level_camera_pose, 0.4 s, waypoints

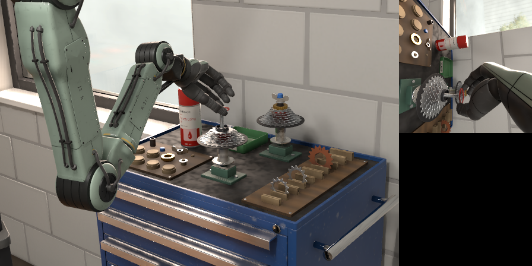R 32 469 1551, 70 71 9, -1 -12 99, 36, tips 19 29 148, 28 85 150, 5 82 149, -16 79 145. Base. Camera 656, -2 33 94, 100 5 0
R508617638570571509499488599036t500500500i500500500m500500500r500500500 B500500500

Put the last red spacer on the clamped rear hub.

R508627637571570509499489599021t502506499i500494499m500501500
